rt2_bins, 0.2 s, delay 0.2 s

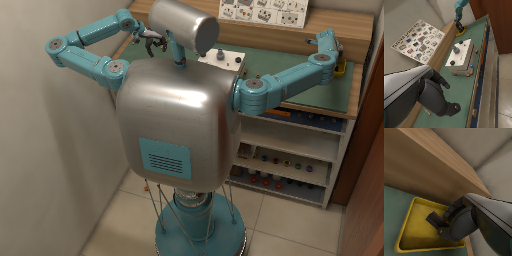R 684 -474 848, 0 0 -100, 85 -53 0, 27, tips 15 26 124, 21 68 125, 4 69 125. L 420 260 1003, -1 0 -100, -76 65 0, 28, tips 16 -17 125, 15 -76 126, 6 -43 74. Base. Camera -765 -413 1984, 60 29 -74, 32 -94 -10

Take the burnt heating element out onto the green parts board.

0 128 128 128 128 128 128 183 128 130 128 128 127 128 128 127 128 128 128 128 128 128 128 180 128 128 128 128 128 128 128 128 128 128 128 128
